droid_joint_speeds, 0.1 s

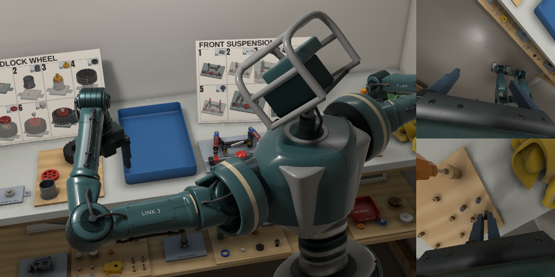R joints 69 111 -91 109 -89 68 -132, 240 -558 47, 0 0 -100, -77 -64 -1, 9. L joints 128 78 -96 113 111 -115 39, 339 372 308, 0 0 -100, 0 -100 0, 110. Torso joints 406. Base. Camera -733 849 1213, 65 -49 -58, -61 -79 -3

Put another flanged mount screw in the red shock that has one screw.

[0.04, -0.08, 0.37, 0.16, 0.05, 0.38, 0.26, 1.00, 0.00, 0.00, 0.00, 0.00, 0.00, 0.00, 0.01, 0.00, 0.000, 0.000, 0.000, 0.00]
